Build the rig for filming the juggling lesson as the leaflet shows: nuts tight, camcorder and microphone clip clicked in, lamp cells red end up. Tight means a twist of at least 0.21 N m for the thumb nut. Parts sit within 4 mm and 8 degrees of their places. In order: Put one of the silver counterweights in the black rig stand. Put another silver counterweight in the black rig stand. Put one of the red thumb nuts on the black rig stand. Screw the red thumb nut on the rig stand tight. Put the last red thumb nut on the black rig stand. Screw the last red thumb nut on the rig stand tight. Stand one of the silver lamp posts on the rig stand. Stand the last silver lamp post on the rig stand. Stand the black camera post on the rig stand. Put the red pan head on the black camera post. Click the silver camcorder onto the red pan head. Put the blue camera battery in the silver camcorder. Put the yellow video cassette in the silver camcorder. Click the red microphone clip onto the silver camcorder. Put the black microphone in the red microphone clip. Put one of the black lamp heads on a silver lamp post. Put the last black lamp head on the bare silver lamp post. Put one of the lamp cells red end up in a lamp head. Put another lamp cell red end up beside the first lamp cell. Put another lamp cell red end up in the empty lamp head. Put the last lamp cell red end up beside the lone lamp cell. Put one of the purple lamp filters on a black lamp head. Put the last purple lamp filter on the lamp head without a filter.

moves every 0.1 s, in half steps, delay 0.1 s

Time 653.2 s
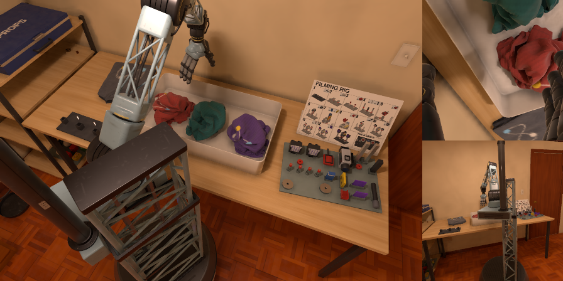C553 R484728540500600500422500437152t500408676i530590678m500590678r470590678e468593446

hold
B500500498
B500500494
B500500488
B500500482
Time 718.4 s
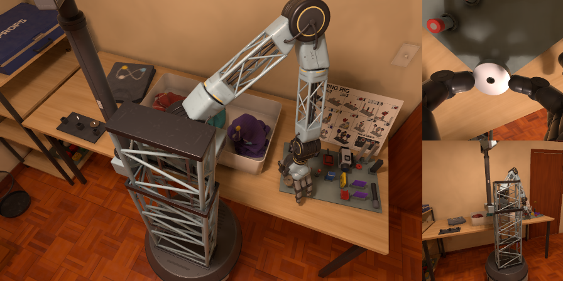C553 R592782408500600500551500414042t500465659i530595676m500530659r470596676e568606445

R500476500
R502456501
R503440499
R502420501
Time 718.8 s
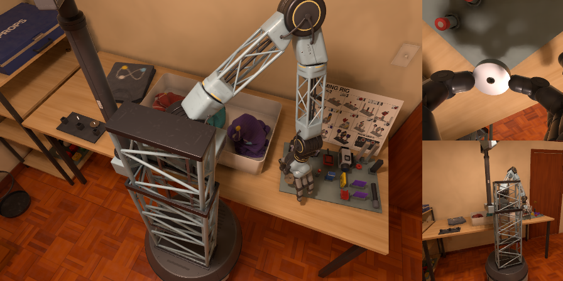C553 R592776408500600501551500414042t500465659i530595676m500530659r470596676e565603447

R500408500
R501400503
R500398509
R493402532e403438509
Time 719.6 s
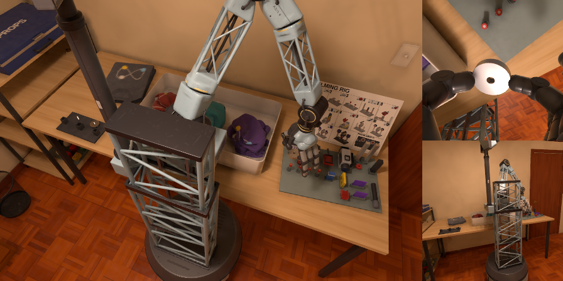C553 R589743421501600501553500415042t500465659i530595676m500530659r470596676e531580451

R478498611499478502500
R480498606500478500500
R483498605500476500500
R484500603502476501500
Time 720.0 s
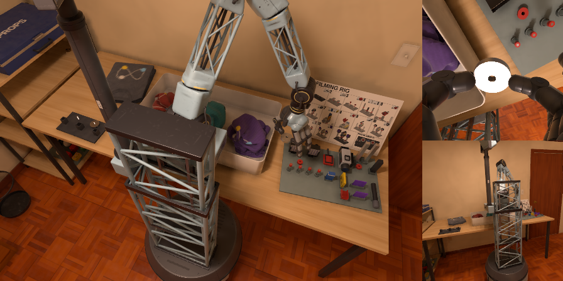C553 R585742444501600500565499424041t500466659i530595676m500530660r470596676e521579460

R477500600502476501500
R466502599502478501500
R456500596502478501500
R444498593502478501500
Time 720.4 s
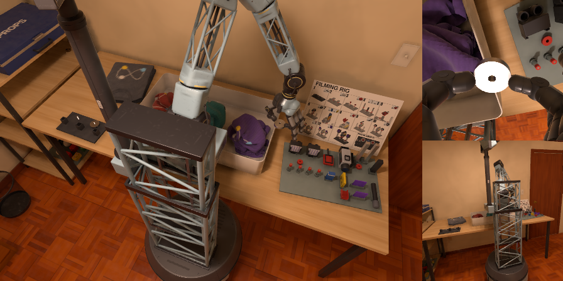C553 R580743465500600500577500436041t500466659i530595676m500530660r470596676e514579466

R435496589501476498500
R425496586501476498500
R420498584502476501500
R418496578501478503500
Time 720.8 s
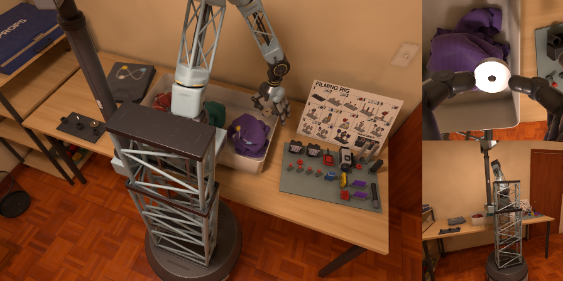C553 R566742483501600500587499450041t500466659i530595676m500530660r470596676e503578469

R417494576502478501500t500509495m500488496r500499500
R408492571502478501500
R403492564500476500500
R405494559500478500500e441494498
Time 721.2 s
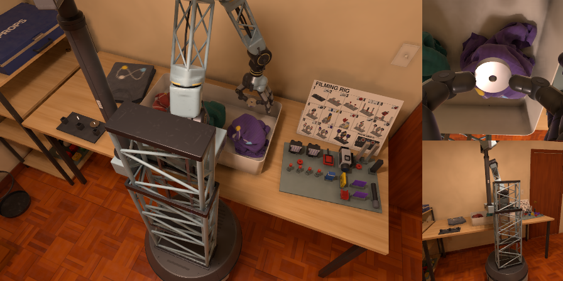C553 R548741498500600500593500465041t500467658i530595676m500531661r470595676e492577470

R406496557502478501500
R405500554501478503500
R403504549501476503500
R400504547499476502500
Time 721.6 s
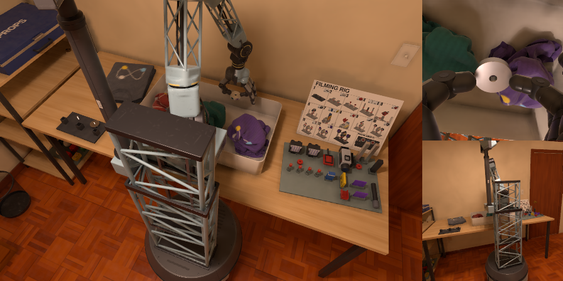C553 R529741510500600500598500480041t500467658i530595676m500531661r470595676e480575470

R397500544500476500500
R397498544502478501500
R401498539502478501500m500486494
R419498530501482503500
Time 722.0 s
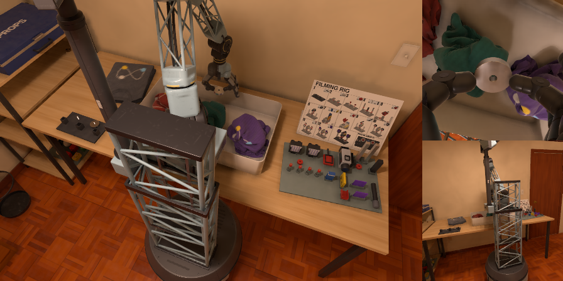C553 R508742519501600500600499497041t500467658i530595676m500531661r470595676e470575469

R442500519499486502500
R472500509
hold
R500498500
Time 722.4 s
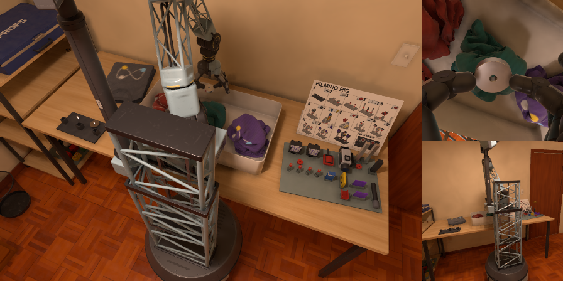C553 R497742523500600500600500505041t500467658i530595676m500531661r470595676e465576469

R501498498502500501500
R500498500
hold
R497498501
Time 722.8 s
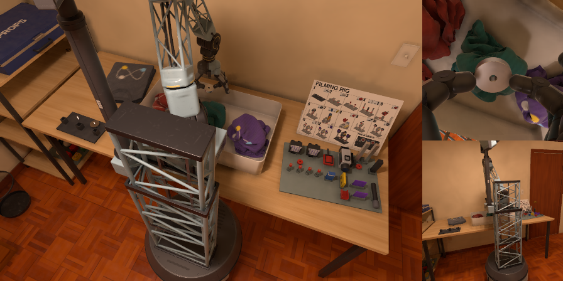C553 R497742523500600501600500505041t500467658i530595676m500531661r470595676e465576468

R483500503500496500500
R461502508500490500500
R430500516500484500500
R406498520500480500500e453504491
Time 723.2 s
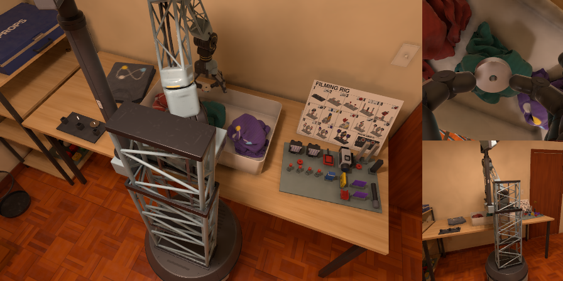C553 R492742524500600501600500509041t500467658i530595676m500531661r470595676e464576468

R396498519500478500500t500507497m500485494
R393500515500478500500
R394498513500476500500
R389496509500476500500
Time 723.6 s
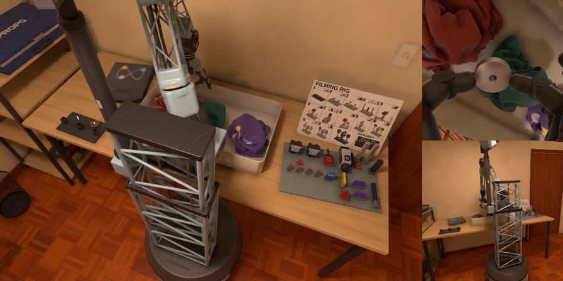C553 R471742528500600500597500525041t500467658i530595676m500531661r470595676e454577466

R386496506501476503500
R386498503501478503500
R390500503499478502500
R390502503500478500500
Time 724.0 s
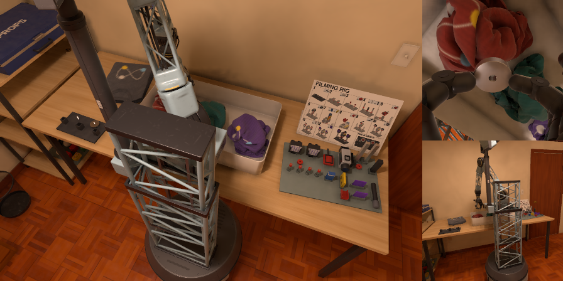C553 R448742529500600500591500540041t500467658i530595676m500531661r470595676e445577464

R392502499500476500500
R392500495501478503500
R392496490501478503500
R392494488499478502500
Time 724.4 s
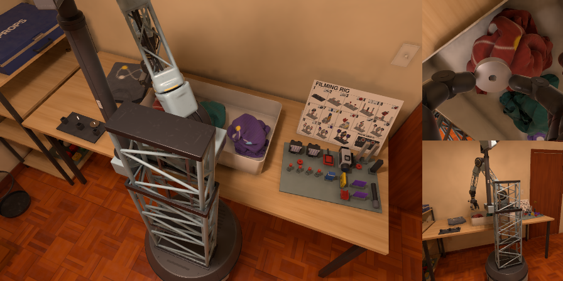C553 R425742529500600500584500555041t500467658i530595676m500531661r470595676e436580462

R391498481500476500500e454512480
R392500480500476500500
R393502478502476501500
R397502479501478503500
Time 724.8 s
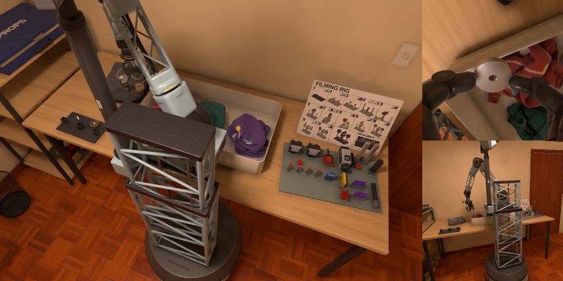C553 R403742526500600500573499568041t500467658i530595676m500531661r470595676e427582458

R396502477499478502500
R394500476499478502500
R394498476500476500500
R396498477500476500500
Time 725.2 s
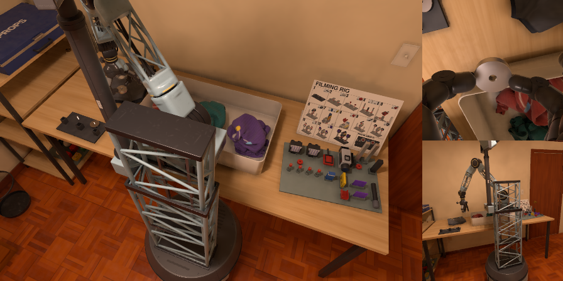C553 R381743521500600500561500579041t500467658i530595676m500531661r470595676e419585455

R394496476499478502500
R393498478501478503500
R393498478501478503500
R391502477499478502500
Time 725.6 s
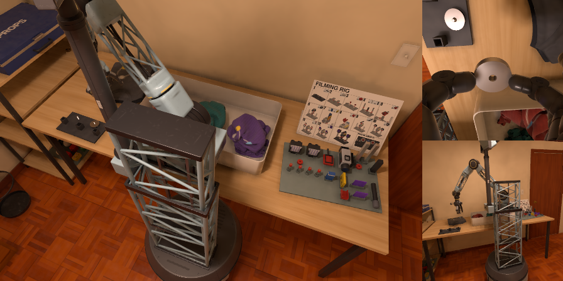C553 R359742517500600501548500588041t500467658i530595676m500531661r470595676e410590453

R392512480500484500500e446540492
R398526482500490500500
R405546481
R418560485501498503500m500485493
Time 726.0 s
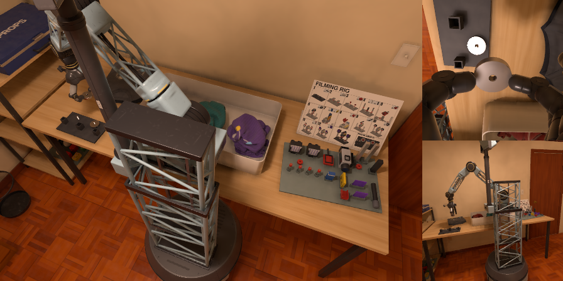C553 R337746513501600500538500592041t500467658i530595676m500531661r470595676e399598452

R433576492
R445580498
R461576499
R471564500
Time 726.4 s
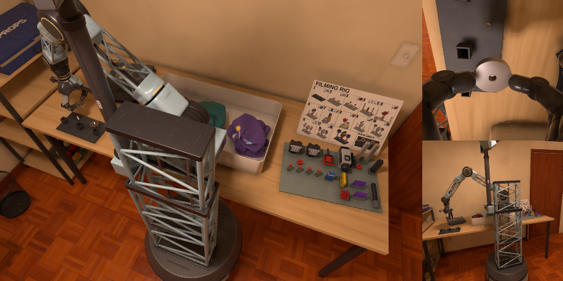C553 R324762511500600500538500593041t500467658i530595676m500531661r470595676e388612454

R481546498
R488532497
R495514497
hold
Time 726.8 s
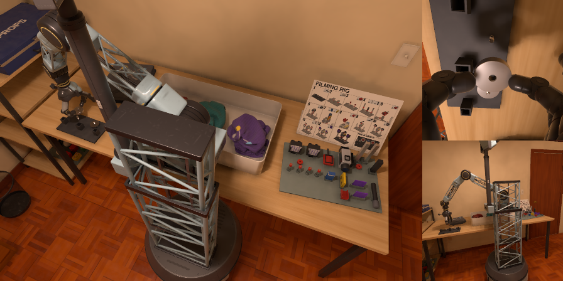C553 R320771511500600500538500593041t500467658i530595676m500531661r470595676e382620456

R500496500
hold
R500500500
R492506503
R485512504
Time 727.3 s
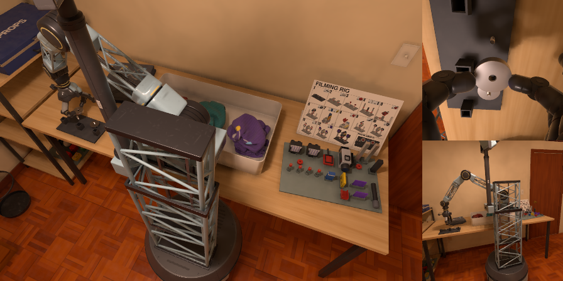C553 R319771511499600500538500593041t500467658i530595676m500531661r470595676e382621456

R480518506
R480520506
R479520508
R480522508
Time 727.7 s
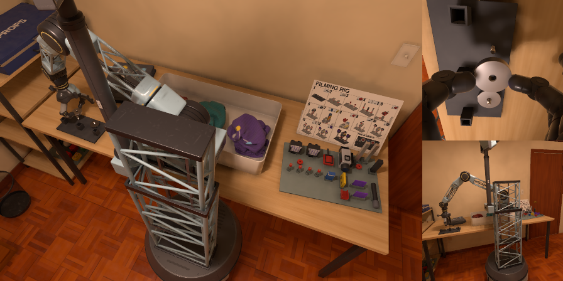C553 R316775512500600500538500593041t500467658i530595676m500531661r470595676e379625458

R483524507
R487524505
R492520503
R497514501
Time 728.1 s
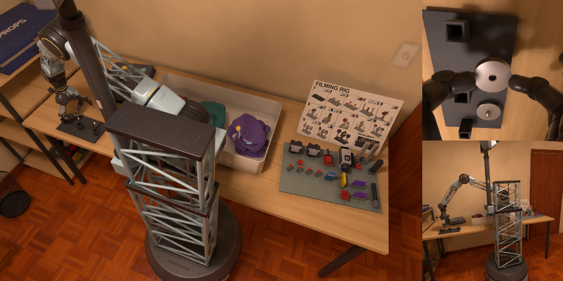C553 R312780513500600500538500593041t500467658i530595676m500531661r470595676e377631459

Rt500507498m500485492
hold
hold
hold
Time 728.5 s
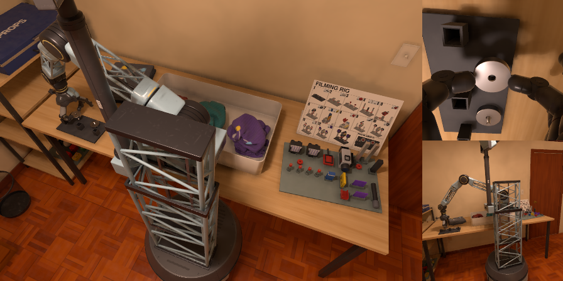C553 R311782513499600500538500593041t500466659i530595676m500530660r470595676e376633460

Rt500509496m500487494
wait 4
R499496502
R499498502
R499500502
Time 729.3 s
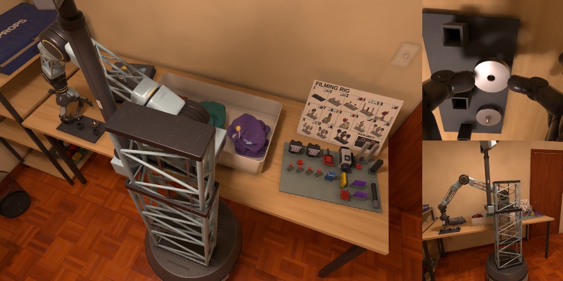C553 R311782513499600500538500593041t500465660i530595676m500529659r470595676e376633460

R500504500
R501504498m500488495
R503504499
R501504498
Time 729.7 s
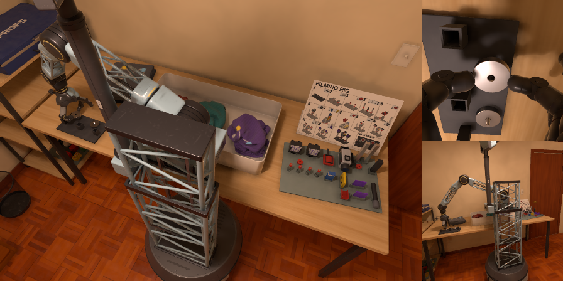C553 R311783514499600500538500593041t500465660i530595676m500529659r470595676e376634460

R500506500
R500498500
hold
hold
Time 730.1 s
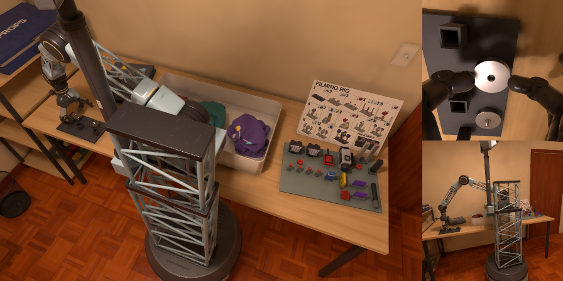C553 R311784514500600500538500593041t500465660i530595676m500529659r470595676e376634460

hold
hold
hold
hold
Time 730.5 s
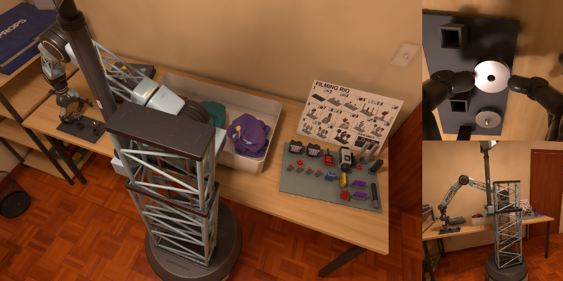C553 R311783514499600500538500593041t500465660i530595676m500529659r470595676e376634460

R500500500
R501502498
R499504497
R498506499
R500506500
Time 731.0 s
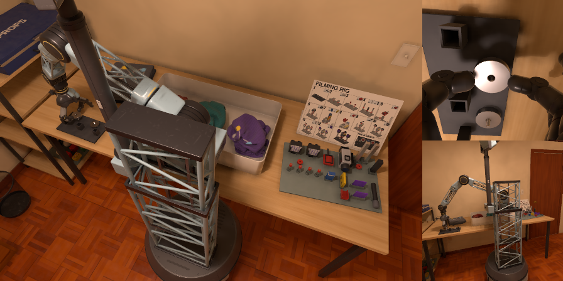C553 R311784513499600500538500593041t500465659i530595676m500529659r470595676e376634460

R500508500
R500510500
R500512500
R500510500t500509495m500488496
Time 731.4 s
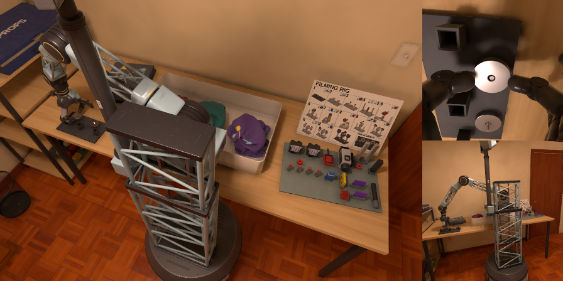C553 R311786514500600500538500593041t500465659i530595676m500529659r470595676e375636460

R500510500
R500508500
R500508500
R500506500
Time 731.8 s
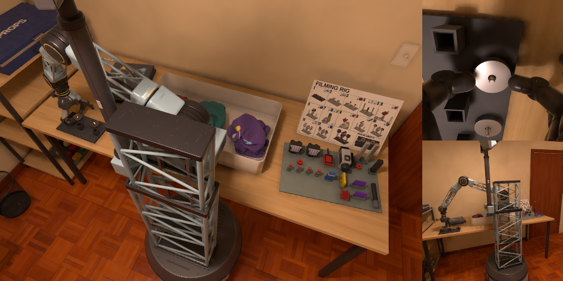C553 R311788513499600500538500593041t500466659i530595676m500530660r470595676e375637461

R500504500
R500502500
hold
hold
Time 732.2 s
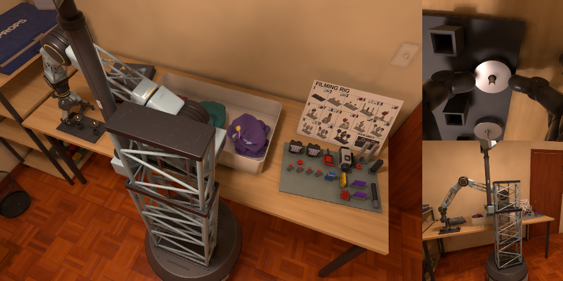C553 R311789513499600500538500593041t500466658i530595676m500530661r470595676e374638461

R500502500t500505498m500491497
Rt500501499m500498499
Rt500499500m500501500
hold
Rt500499500m500502500
Rt500498500
Rt500496501i500502499m500505501r500502499
Rt500493506i500513494m500507506r500514493
